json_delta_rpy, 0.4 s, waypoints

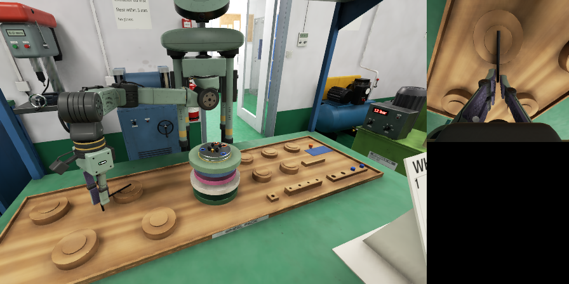R 755 -301 51, 7 -6 -100, 62 78 0, 9. Base. Camera 1175 -23 418, -89 6 -45, 7 100 -1

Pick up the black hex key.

{"arm": {"position": {"x": -0.1, "y": 0.3, "z": -3.7}, "rotation": {"roll": 0.1, "pitch": 0.0, "yaw": 0.1}, "grip": 0.16}}
